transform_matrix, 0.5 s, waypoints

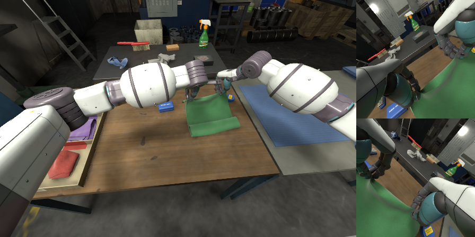R 784 -309 913, 3 0 -100, 94 33 2, 0, tips 24 51 152, 31 71 154, 6 69 153. L 750 -132 912, 2 1 -100, -100 1 -2, 0, tips 23 -51 152, 31 -71 154, 6 -68 153. Base. Head -6 50. Camera 205 -8 1407, 63 -6 -77, -10 -100 0
right matrix: -0.333 0.943 0.026 0.784 0.943 0.333 0.000 -0.309 -0.009 0.024 -1.000 0.913; gripper: 0.000; thumb: 0.024 0.051 0.152; index: 0.031 0.071 0.154; middle: 0.006 0.069 0.153
left matrix: -0.011 -1.000 0.025 0.750 -1.000 0.011 0.009 -0.132 -0.009 -0.025 -1.000 0.912; gripper: 0.000; thumb: 0.023 -0.051 0.152; index: 0.031 -0.071 0.154; middle: 0.006 -0.068 0.153
base: 0.000 0.000 0.000
head: -0.099 0.881

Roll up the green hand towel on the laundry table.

right matrix: -0.340 0.938 0.064 0.784 0.940 0.340 0.011 -0.306 -0.012 0.064 -0.998 0.984; thumb: 0.024 0.072 0.143; index: 0.029 0.054 0.147; middle: 0.006 0.063 0.150
left matrix: -0.011 -0.998 0.060 0.753 -1.000 0.012 0.012 -0.134 -0.013 -0.060 -0.998 0.985; thumb: 0.025 -0.074 0.142; index: 0.029 -0.054 0.148; middle: 0.006 -0.062 0.150
